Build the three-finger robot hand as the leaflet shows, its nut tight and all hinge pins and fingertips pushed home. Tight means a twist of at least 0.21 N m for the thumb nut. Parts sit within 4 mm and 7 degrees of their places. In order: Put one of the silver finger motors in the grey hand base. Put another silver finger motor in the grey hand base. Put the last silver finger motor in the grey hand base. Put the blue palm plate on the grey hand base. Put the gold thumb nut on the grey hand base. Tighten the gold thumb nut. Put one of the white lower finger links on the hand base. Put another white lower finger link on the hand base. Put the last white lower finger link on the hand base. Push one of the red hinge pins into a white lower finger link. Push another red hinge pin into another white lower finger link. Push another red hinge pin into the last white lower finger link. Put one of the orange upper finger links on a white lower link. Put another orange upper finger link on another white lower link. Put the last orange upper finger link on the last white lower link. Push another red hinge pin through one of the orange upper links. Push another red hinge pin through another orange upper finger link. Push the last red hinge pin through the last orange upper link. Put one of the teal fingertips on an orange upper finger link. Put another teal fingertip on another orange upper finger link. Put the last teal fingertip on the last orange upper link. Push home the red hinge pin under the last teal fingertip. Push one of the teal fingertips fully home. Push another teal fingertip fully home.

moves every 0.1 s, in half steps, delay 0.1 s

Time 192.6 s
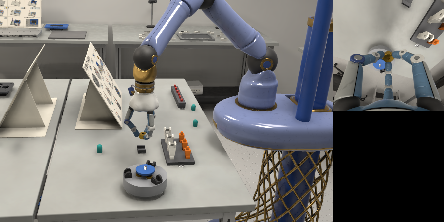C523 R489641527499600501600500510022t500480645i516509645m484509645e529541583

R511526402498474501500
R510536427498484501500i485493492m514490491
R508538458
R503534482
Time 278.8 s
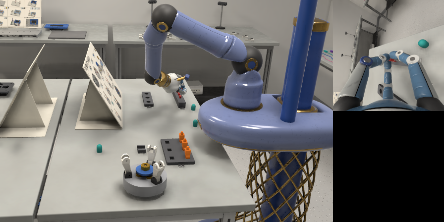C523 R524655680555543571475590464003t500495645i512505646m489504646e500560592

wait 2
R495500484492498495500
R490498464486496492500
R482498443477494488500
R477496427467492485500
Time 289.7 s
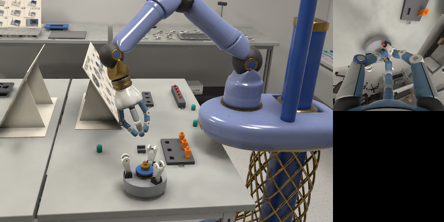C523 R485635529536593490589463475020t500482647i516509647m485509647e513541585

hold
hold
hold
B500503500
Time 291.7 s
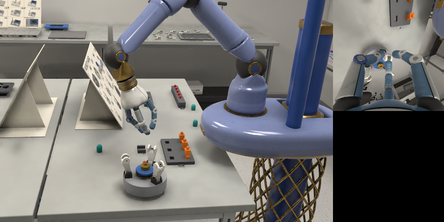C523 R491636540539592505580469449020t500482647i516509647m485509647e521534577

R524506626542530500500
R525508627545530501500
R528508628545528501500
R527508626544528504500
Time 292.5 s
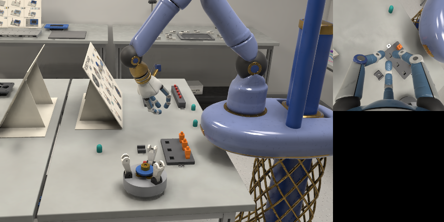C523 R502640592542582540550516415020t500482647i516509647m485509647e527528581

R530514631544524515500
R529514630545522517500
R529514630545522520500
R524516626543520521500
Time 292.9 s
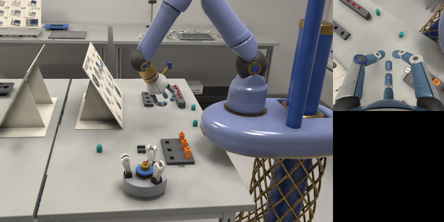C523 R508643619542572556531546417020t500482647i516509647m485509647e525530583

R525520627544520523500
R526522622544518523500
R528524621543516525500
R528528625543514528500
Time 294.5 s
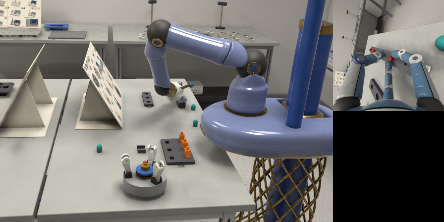C523 R524668689535543583485590460019t500482647i516508646m485509647e497573592

R499502503
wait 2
Ri499503501
Rm499501500
hold
R498502501i499504500
R498502504
hold
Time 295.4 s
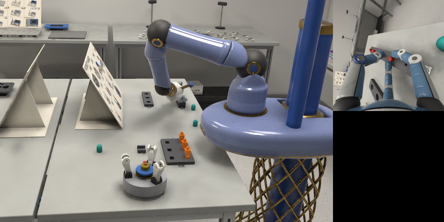C523 R524668689535543583485590459019t500482647i516508647m485509646e497573592

hold
Ri499505500
hold
Rt500504499i497502500m502499500
R500504500t500506499i496500500m504498500
R500506500i496499500
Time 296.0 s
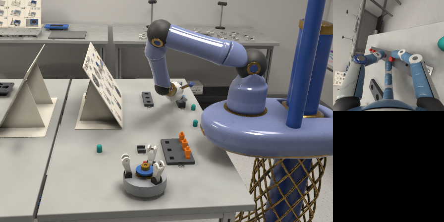C523 R524668690535543583485590459017t500484647i515507646m485508646e497573592

R499506498t500505500i496499500m504498500
R499506498t500504500i496500500m500501500
Rt500504500i500503500
R498504501t500504500
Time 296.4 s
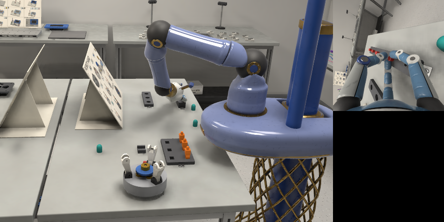C523 R524668689535543583485590459009t500490646i512504646m487505647e497574592

R498500501t500504500
R498496501t500501500i499503501m501502500
R498482501t500502498i495501499m505499498
R500468500t500504497i491497496m509496496
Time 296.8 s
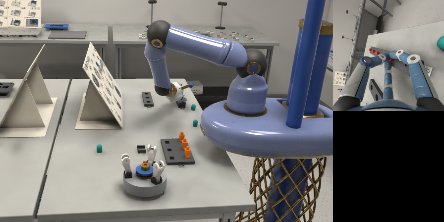C523 R523668690535543583485590459008t500494646i513506646m487507646e497573592

R501454497t500506496i489495494m511494494
R499448494501500502500
R496438477500502504500
R491430454501504509500
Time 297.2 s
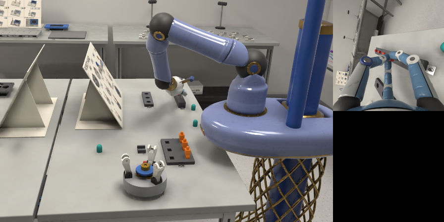C523 R523658688535543583484590459003t500496644i511504645m488505645e501562589

R484428423502508515500
R477434399503512524500
R474444383504518535500
R474454378504522542500
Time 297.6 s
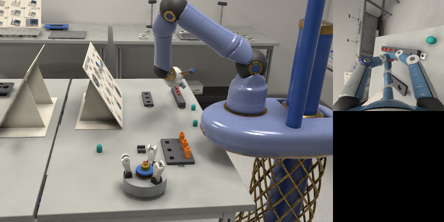C523 R519644671533548582469587462003t500496644i511504645m488505645e513542578

R474466375503524545500
R473472374503528545500m510497495
R471474370502530546500i490497495
R472476372502530546500
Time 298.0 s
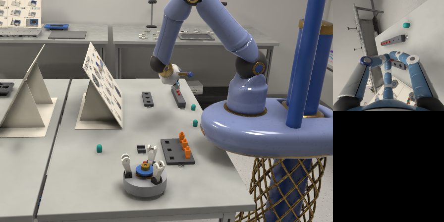C523 R513637645529556578437572472003t500496644i511504645m488505645e528530568

R473478369502530546500
R473482369501532544500
R472484368501534544500
R474486367500534542500
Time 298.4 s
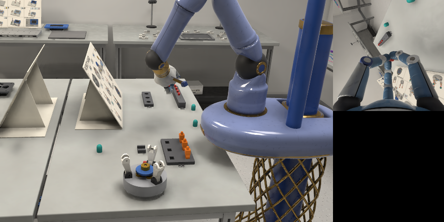C523 R507632618525564573413547489003t500496644i511504645m488505645e538524562

R475488366500534542500
R476490370498536543500
R474494367497538542500
R471496366498538539500t500503499i489498495m511497495
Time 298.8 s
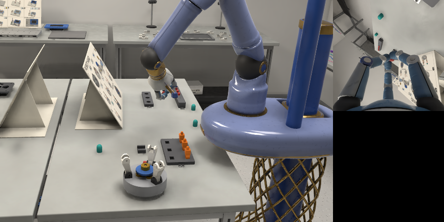C523 R501629591521572567402518511003t500496644i511504645m488505645e544524555

R471498366498538539500
R473502369496538540500
R474504371496540540500m511496495
R472506372495540538500
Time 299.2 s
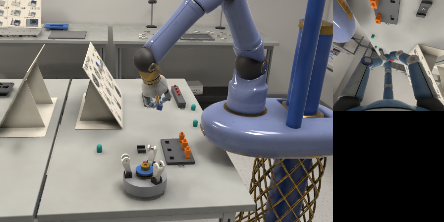C523 R495628564517578560408491537003t500497644i511504645m488506646e545528546

R470508369494540536500
R472512368494542536500
R474514367493542535500
R475514368493542535500
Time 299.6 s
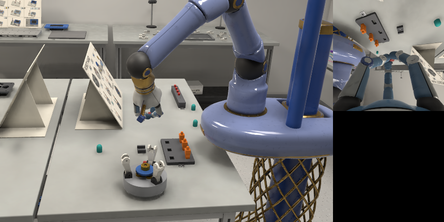C523 R489630537512584553427471562003t500497644i511504645m488505646e544537534

R476518370490542534500
R475526373491542531500
R474534371490538527500
R473542374492532521500m511497494
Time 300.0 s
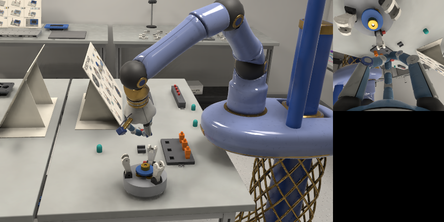C523 R484633511508588546457461582003t500497644i511504645m488505646e541550523

R478552390493522516500
R483564410495514510500
R491574442
R496576470
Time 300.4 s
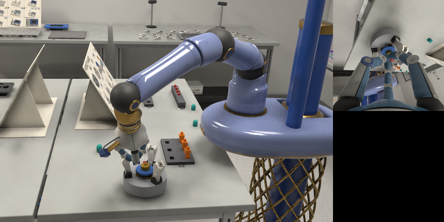C523 R480644490505590542473460588002t500497644i511504645m488505645e535571516

R498570492498502501500i489498495
R497560507
R496542516
R495526519
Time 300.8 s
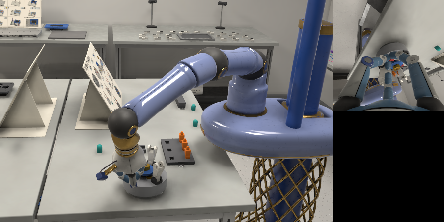C523 R479658489505591542474461588002t500497644i511505645m488505645e533578515

R498514515
hold
R499502503
hold
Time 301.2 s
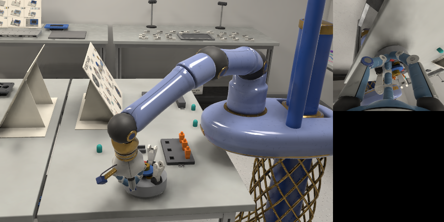C523 R479661492505591542474461588002t500497644i511505645m488505645e533576515

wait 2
R497500511m512497495
R495500519500498500500
R496500516
R498500508t500502499m512497494
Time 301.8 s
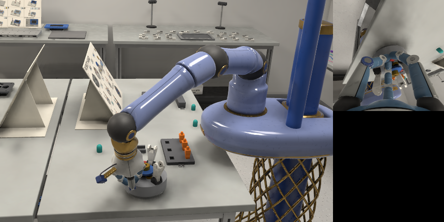C523 R478661494505591542473461588002t500497644i511505645m489506646e533574516

hold
Ri488499495
hold
hold
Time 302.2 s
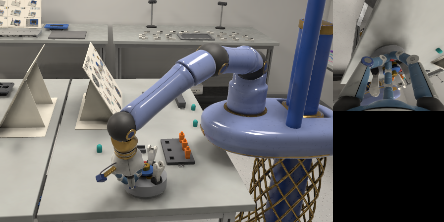C523 R478661495505591542473461588003t500497644i511505646m489506646e533574516

R501500509498500515500
R502498515495500526500
R504496514496500524500i488498494
R500498507497500514500t500501499
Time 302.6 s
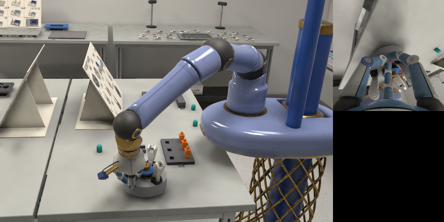C523 R478661497494592540478460589002t500497644i511505646m489506646e540567515

hold
hold
hold
Ri494499497m506499497
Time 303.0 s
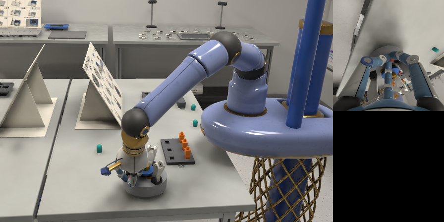C523 R478661497491592539479460589002t500497644i511505645m489506646e541566514

Rt500501500i500500501m501500500
Rt500499500i501501500m499500500
Rt500498500i501501500m499501500
Rt500497500i501501499m498501500
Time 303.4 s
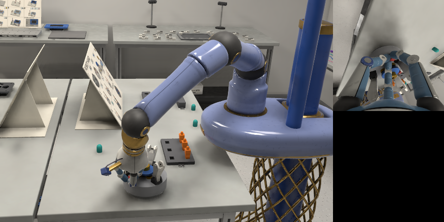C523 R478661497491592539479460589005t500496644i513505646m487506646e541566514

Rt500496500i502502499m498502499
Rt500490501i504503500m496503500
Rt500490502
Rt500488503i501502501m499501501
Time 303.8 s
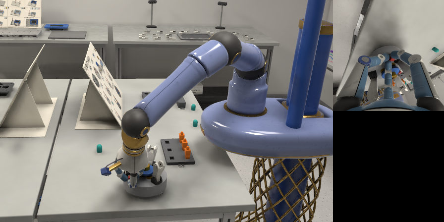C523 R478661497491592539479460589013t500491643i515508646m485508646e541566514

Rt500489504
R500502493t500488504
R503502482t500487504
R502502476t500491503
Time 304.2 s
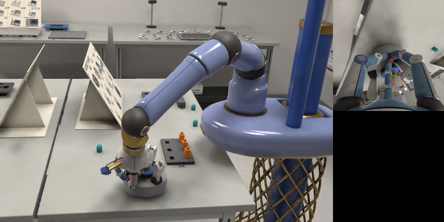C523 R478660496491592539479460589021t500481646i516509646m484509647e541567514

R498500473t500501500
R489500478t500505499
R483502487
R483502499
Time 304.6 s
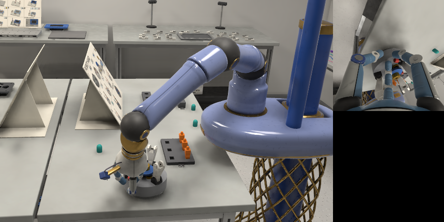C523 R477661491491592539479460589021t500480647i516509646m484509647e539571513

R489502509
R497500514
R499498517
R499498517
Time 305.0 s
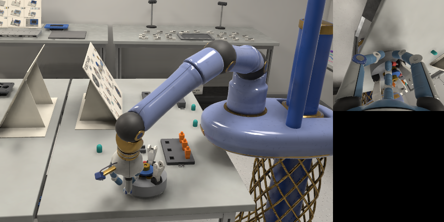C523 R475661493491592539479460589020t500481646i516509646m484509647e538570514

R496500516
R497500514
R496498509
hold
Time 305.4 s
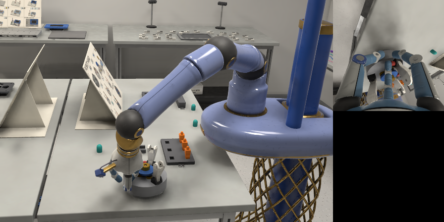C523 R474661496491592539479460589020t500481646i516509646m484507646e538569515

hold
R499500503m500504501
Rm500505501
hold
Rm500506501
Rm501507501
R501494502
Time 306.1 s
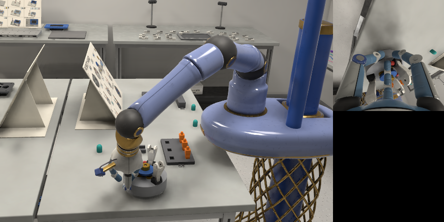C523 R474661496491592539479460589020t500481646i516509646m484506646e538569515

R502482499m501508501
R501474497m500508501
R501474497
R501480497m499500500
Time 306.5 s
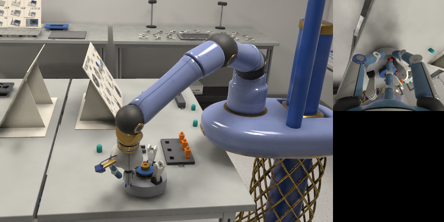C523 R474657496491592539479460589022t500481646i516509646m485514647e539566515

R502488499m499496500
R500494500
Rm500497500
hold
